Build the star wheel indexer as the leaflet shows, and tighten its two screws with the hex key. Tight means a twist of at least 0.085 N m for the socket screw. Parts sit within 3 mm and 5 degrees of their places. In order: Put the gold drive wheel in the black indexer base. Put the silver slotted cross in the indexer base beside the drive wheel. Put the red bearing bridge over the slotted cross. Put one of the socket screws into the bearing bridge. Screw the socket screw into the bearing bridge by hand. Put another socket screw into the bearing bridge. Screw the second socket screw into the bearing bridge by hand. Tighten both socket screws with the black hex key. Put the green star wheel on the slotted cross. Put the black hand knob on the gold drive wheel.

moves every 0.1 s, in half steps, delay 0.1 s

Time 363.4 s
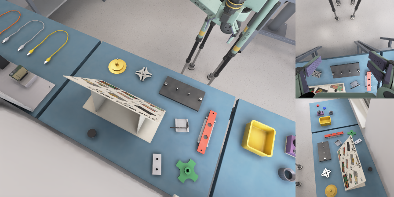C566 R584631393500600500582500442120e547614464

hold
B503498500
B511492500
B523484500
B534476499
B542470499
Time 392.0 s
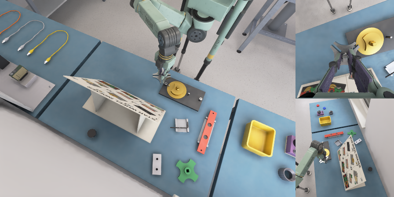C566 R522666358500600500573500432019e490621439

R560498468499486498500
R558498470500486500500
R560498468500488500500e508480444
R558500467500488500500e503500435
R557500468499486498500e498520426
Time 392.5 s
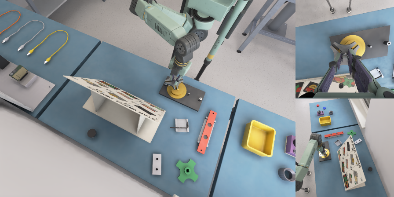C566 R539666349500600500581500441019e491618423

R555500470499486498500
R554500474500486500500
R552504475500488500500
R542516478499490498500
R533526480499492498500
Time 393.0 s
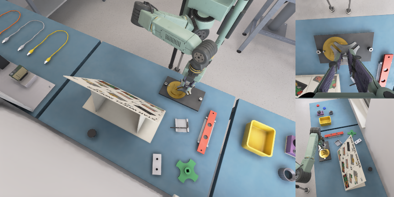C566 R553667341500600500587500452019e493619407

R524528488500494500500
R518522493500496500500
R509512495
hold
hold
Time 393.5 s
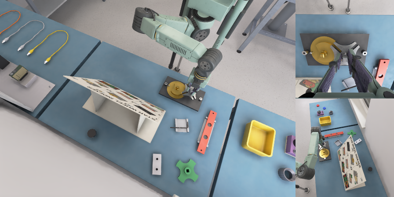C566 R558673339500600500589500455019e494621402

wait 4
R500498500
R499500498
R497502500
R497502500
hold
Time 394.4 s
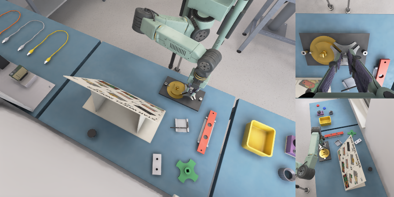C566 R557674339500600500589500455019e494621403

hold
R500498500
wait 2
R500500500
R500502500
R500502500
hold
R500500500
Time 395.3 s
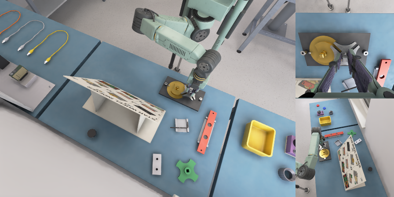C566 R557675339500600500589500455019e494621403

R500502500
hold
R499500498
R500500500
R500502500
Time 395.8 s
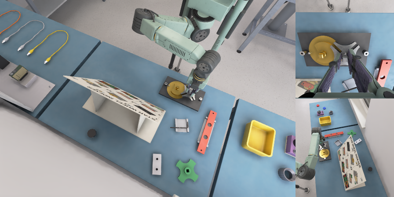C566 R557675338500600500589500455019e493622402

hold
R500500500
R500502500
R500502503
R500502503
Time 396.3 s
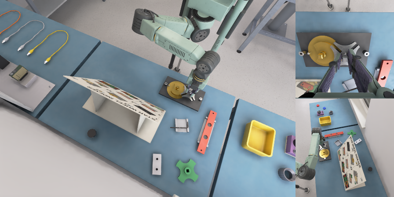C566 R557676338500600500589500455019e493622402

hold
R498502501
hold
R500502500
R500502500
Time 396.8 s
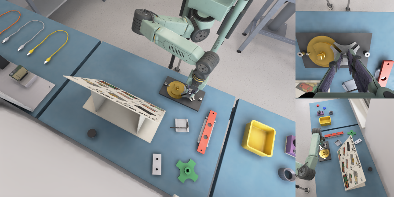C566 R557677338500600499589499455019e493623403

R500502500
R500504500
R498506501
R500498500
hold
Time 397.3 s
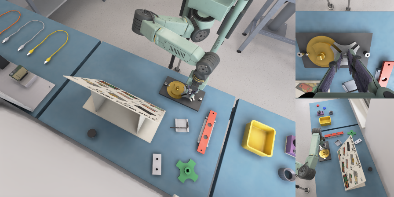C566 R557678339500600499589500455019e493623402

hold
hold
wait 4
R501500502
hold
R500502500
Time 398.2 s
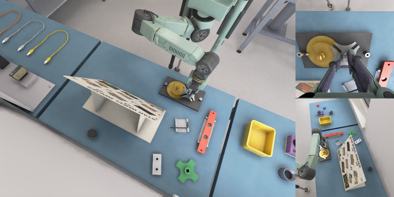C566 R557678339500600499589500455019e493623402

hold
R500500500500502500500
R500500500
R500502500500502500500
R500502500500502500500
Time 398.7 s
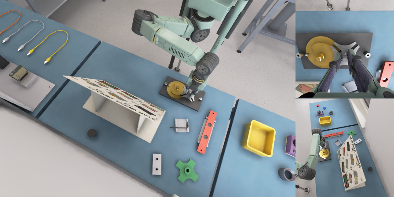C566 R557679338500600500589500454019e493623402

R500500500500502500500
R500500500
R500500500500498500500
R501500502
R501500502500496500500
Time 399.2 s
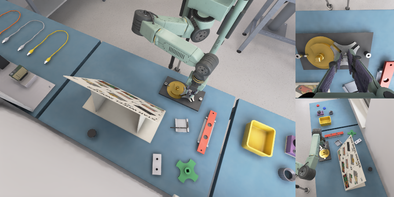C566 R557679338500600500589500454019e493623402

R500500500
R500502500500496500500
hold
R501502502500498500500
hold
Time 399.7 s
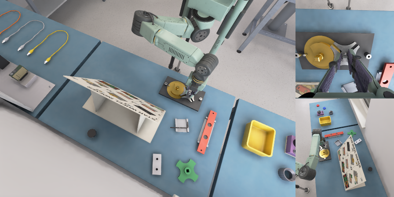C566 R558680338500600499590500457019e493624402

R500500500500502500500
hold
R500500500500502500500
R500500500500502500500
hold
hold
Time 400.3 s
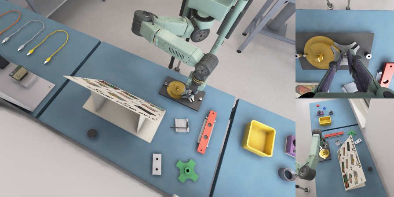C566 R557680338500600499589500455019e493624402

R500502500500500500514
R500502500500500500511
hold
hold
hold
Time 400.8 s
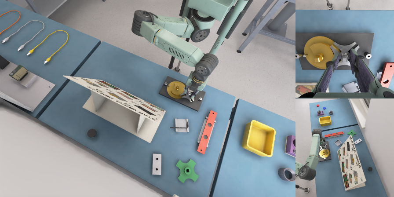C566 R558680338500600499589500455030e493624402

hold
R500486500500500500522
R500470500
R500454497
R503452495
R507468486
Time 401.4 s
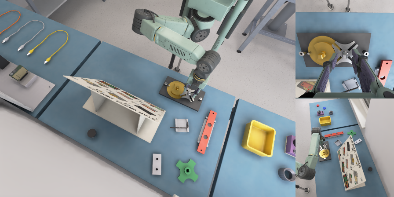C566 R558673338500600499589499455051e494621402

R511488475501500502500
R518500459
R525502443
R530502430
R533504421
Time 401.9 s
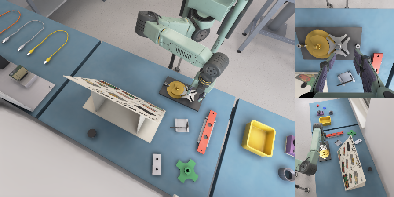C566 R562670328500600500589501455052e501619389

R533504415
R534502409499498498500
R531500409
R530500408
R526500419
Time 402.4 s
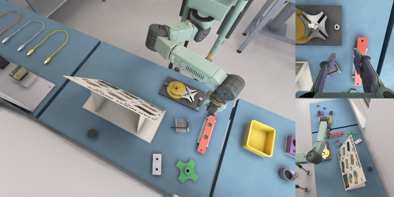C566 R571671304500600501590500456052e514621370

R524502428
R518514443
R514528460
R508532472
R505528481
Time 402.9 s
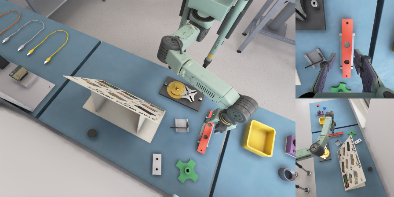C566 R576674289500600501590500456052e524625360

R502516490
hold
hold
hold
hold
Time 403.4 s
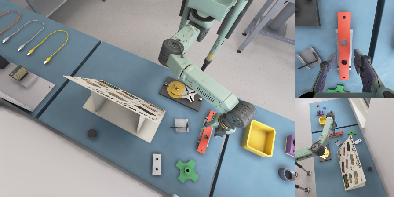C566 R577677287500600500590500456052e524626360

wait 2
R500506500
R498510501
R498516501
R498518501
R500522500500498500500
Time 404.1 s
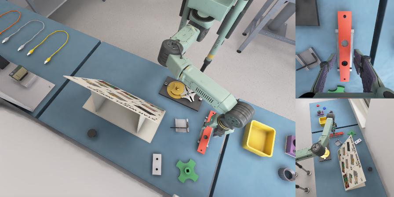C566 R577681287500600500590500456052e523627360

R498522501
R498518501
R498512501
R500506500
hold
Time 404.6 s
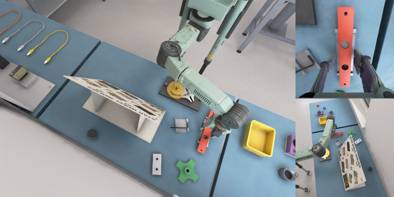C566 R576684287500600500590500456052e522629360

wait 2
R500500500500500500460
R500500500500500500460
R500500500500500500460
R500500500500500500460
R500500500500500500464
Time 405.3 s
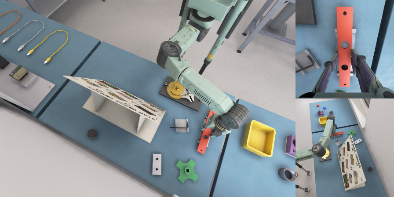C566 R576684287500600500590500457036e522629360

hold
hold
hold
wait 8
R500488500
R502472499
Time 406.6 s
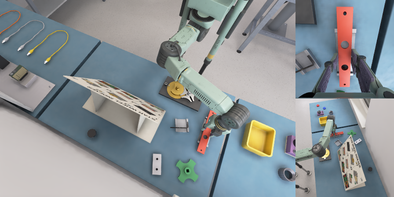C566 R576684287500600500590500456036e522629360

R502456499500502500500
R498448501
R500454503500508500500
R501466504498516501500e506474508
R499478508498522501500
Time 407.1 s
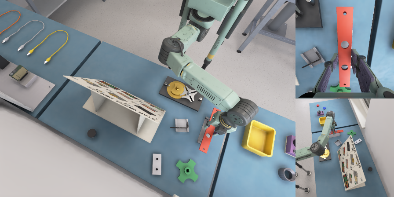C566 R576673288500600500587500451036e524623361

R494484515500524500500
R491486520502526499500
R491488523502528499500
R489488530500528500500
R487490534501526502500e477494522
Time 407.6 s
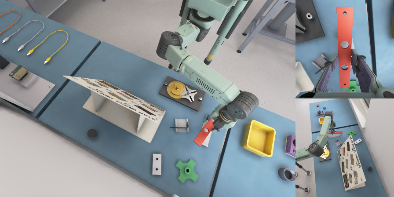C566 R574669294500600499571500429036e521619366

R487490537501526502500e471508519
R485490538500528500500
R484490540500528500500
R482490541502526499500
R484492540502526499500
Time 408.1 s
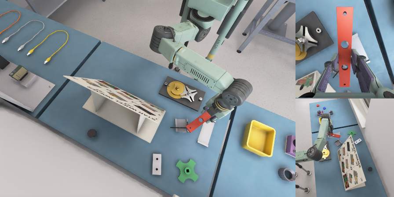C566 R570666305500600499550500414036e513618373

R484496540502528499500e473506527
R482498541501528502500e471520524
R481498539501526502500
R482498538500526500500
R484498537502528499500
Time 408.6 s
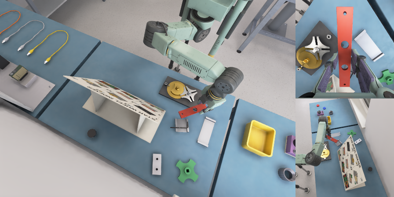C566 R565666314499600499529500404036e506619381

R481500537502528499500
R480500535500526500500
R480500538500528500500
R480498538502528499500e476508530
R478498539503526500500e472524526
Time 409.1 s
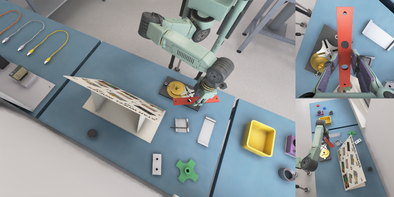C566 R560666325500600499503499400036e500618392

R478500539501526502500
R479500541500528500500
R479500541500528500500
R481502537500526500500
R481504534500526500500
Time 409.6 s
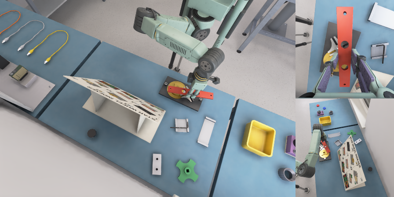C566 R554667335500600499478499403036e495618402

R482506531502526499500
R485506528502526499500
R490510522501524502500
R492516515501518502500
R495522507500510500500
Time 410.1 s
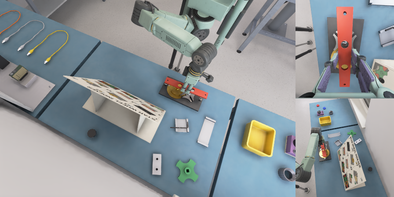C566 R550669342499600500457500410036e493617411

R497524505
R500516503500502500500
hold
hold
hold
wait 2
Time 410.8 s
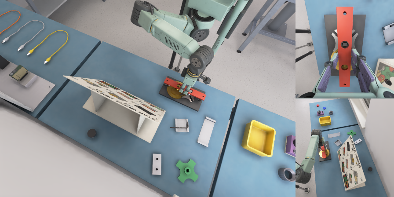C566 R550673342500600500455500411036e492619411

hold
R498502501
R498506501
R498510501
R500510500
R500508500500498500500
R500508500
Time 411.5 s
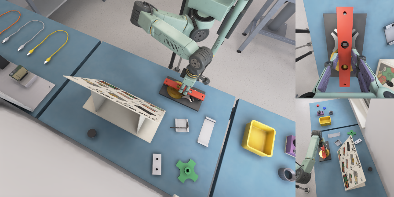C566 R550675342500600500455500411036e492620411

hold
hold
hold
hold
R498500501
R498502501
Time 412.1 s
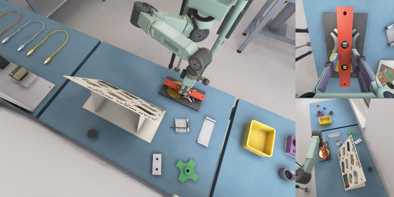C566 R550676342500600500455500410036e491620411

R501502502
hold
R500502500
R500502500
R500502500
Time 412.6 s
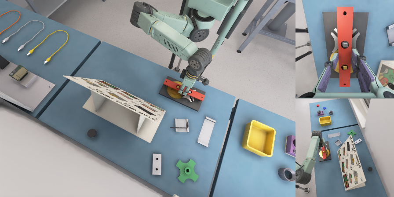C566 R550677343500600500455500410036e491620411

R500502500
hold
R501504502
R501504502
R500498500
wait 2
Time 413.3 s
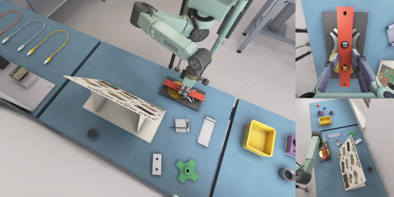C566 R550677342500600500455500410036e491620411

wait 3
R501500502
hold
R500502500
hold
hold
R500502500
hold
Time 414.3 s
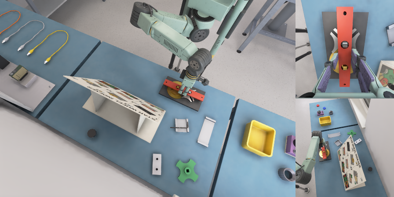C566 R550677342499600500455499410036e491621411

hold
hold
R500500500500502500500
hold
R500502500
hold
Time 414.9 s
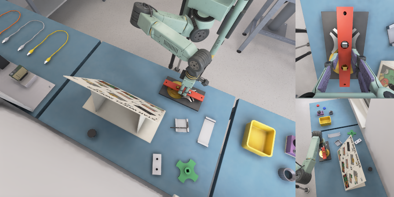C566 R550678342499600500455500411036e491621411

R500502500
hold
R500502500
R500502500
R500502500
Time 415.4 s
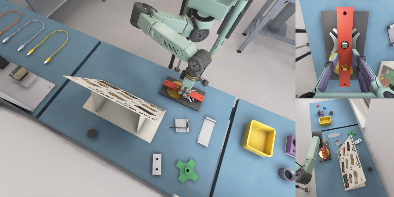C566 R550679342499600500455500411036e491621411

R501502502
R501502502
hold
R500502500
hold
hold
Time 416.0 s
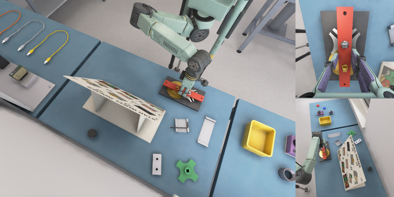C566 R550679342500600500455500411036e491621411

R500502500500500500515
R500502500500500500512
hold
hold
hold
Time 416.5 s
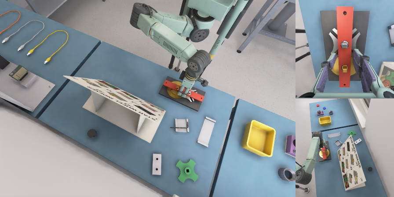C566 R550679342500600500455500411048e491621411

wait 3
R500488503500500500496
R500474503500498500500
R498460501
R497452500501496502500
R500456500501490502500
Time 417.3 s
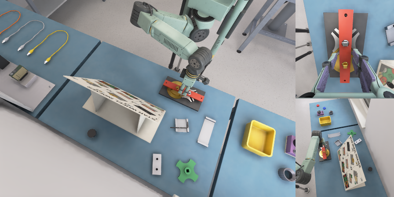C566 R549673343500600500456500410044e492619412

R503462497500484500500
R502470496500480500500
R502474493500476500500
R505478491502476499500
R505480491502476499500
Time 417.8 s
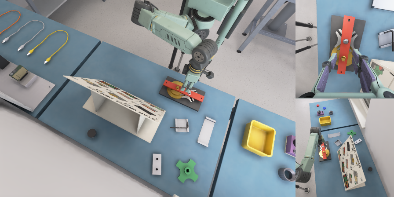C566 R550664342500600500473500404044e493618409

R507484486500478500500
R508486485500476500500
R508490485500478500500
R507494486500482500500
R504496489500486500500
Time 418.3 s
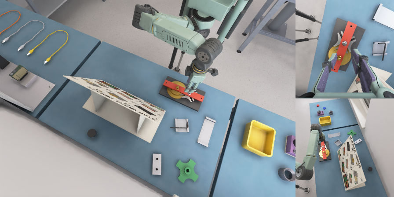C566 R552660338500600500493500400044e494619404

R504498492500490500500
hold
R502500499498498501500
hold
hold
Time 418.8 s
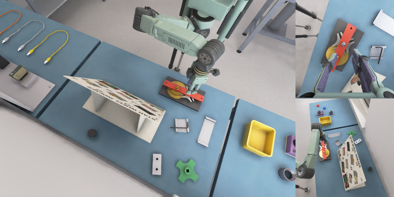C566 R553659337500600500500500400044e494619402

hold
R498500501
hold
R497500503 B500502500
R495500504 B501503500
R497500505 B501503500
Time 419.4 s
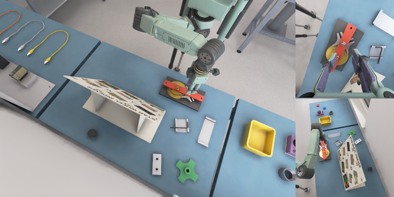C566 R553659337500600500499500400044e495619403

R495500507 B501504500
R494500508 B501505500
R494500508 B501505500
R492500509 B502506500
R491500511 B502507500
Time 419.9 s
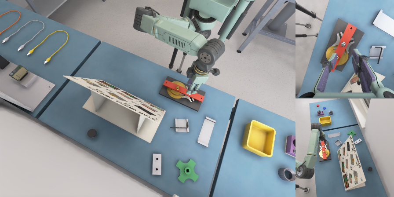C566 R553659337500600500500500400044e495620403

R491500511 B502508500
R490500513 B502508500
R489500515 B502508500
R487500516 B503509500
R487500516 B503510500
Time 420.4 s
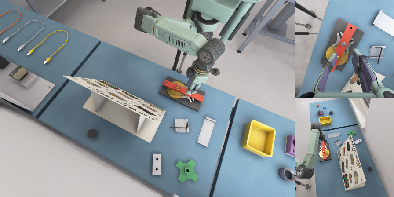C566 R553659337500600499499499400044e496621404

R486500517 B503511500
R484500518 B503512500
R485500520 B503513500
R483500520 B503513500
R483500520 B503513501
